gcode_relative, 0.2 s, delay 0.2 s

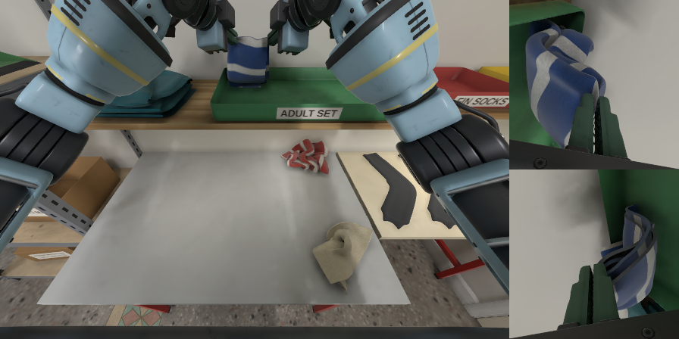R 734 -45 1229, 82 35 -45, -47 -1 -88, 2. L 737 57 1231, 83 -33 -44, 47 0 88, 4. Base. Head 0 46. Camera 197 0 1305, 70 0 -72, 0 -100 0

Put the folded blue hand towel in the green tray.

T1 G91 G1 X-10.5 Y0.8 Z-9.3 A0.0 B1.7 C0.0 S3.0
T2 G91 G1 X-10.3 Y0.9 Z-9.4 A0.0 B2.2 C0.0 S0.0
